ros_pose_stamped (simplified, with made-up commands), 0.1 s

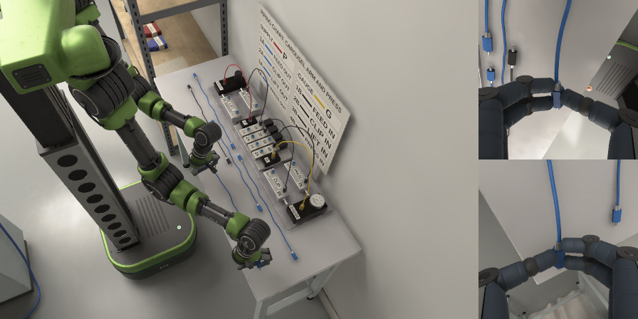R 341 -638 852, 36 -14 -92, 92 -15 38, 3, tips 0 -9 126, 12 11 130, -12 12 131. L 332 -206 857, 26 16 -95, -93 -22 -29, 5, tips 0 10 128, 12 -12 131, -12 -12 131. Base. Camera 113 -953 2105, 23 49 -84, 90 -43 0
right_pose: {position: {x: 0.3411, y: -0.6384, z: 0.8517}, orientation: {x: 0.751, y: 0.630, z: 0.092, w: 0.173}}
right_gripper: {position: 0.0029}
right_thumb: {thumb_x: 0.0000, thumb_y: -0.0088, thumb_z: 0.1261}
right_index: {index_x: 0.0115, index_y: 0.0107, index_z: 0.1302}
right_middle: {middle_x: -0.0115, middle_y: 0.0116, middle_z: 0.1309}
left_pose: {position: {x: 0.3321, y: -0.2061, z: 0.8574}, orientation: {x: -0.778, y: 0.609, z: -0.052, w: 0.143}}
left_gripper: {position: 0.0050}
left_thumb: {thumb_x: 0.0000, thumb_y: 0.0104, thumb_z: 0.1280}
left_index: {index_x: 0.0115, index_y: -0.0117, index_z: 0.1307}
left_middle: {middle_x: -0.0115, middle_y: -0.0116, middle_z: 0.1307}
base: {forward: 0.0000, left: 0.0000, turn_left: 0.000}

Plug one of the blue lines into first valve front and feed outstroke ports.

right_pose: {position: {x: 0.3586, y: -0.5841, z: 0.8751}, orientation: {x: 0.738, y: 0.600, z: 0.232, w: 0.202}}
right_gripper: {position: 0.0000}
right_thumb: {thumb_x: 0.0000, thumb_y: 0.0050, thumb_z: 0.1156}
right_index: {index_x: 0.0115, index_y: -0.0029, index_z: 0.1214}
right_middle: {middle_x: -0.0115, middle_y: -0.0030, middle_z: 0.1218}
left_pose: {position: {x: 0.3599, y: -0.1828, z: 0.8855}, orientation: {x: -0.788, y: 0.583, z: -0.142, w: 0.138}}
left_gripper: {position: 0.0000}
left_thumb: {thumb_x: 0.0000, thumb_y: 0.0004, thumb_z: 0.1221}
left_index: {index_x: 0.0115, index_y: -0.0012, index_z: 0.1247}
left_middle: {middle_x: -0.0115, middle_y: -0.0021, middle_z: 0.1251}
base: {forward: 0.0000, left: 0.0001, turn_left: 0.000}
